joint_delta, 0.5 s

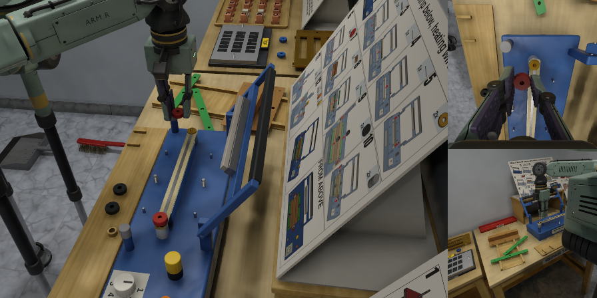R joints 83 109 -71 122 116 -96 -46, 579 -110 154, -1 0 -100, 100 -1 -1, 23. Torso joints 605. Base. Camera 793 -821 660, -13 76 -64, 99 14 -4

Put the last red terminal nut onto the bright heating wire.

R462504472472484514503496 B500500500
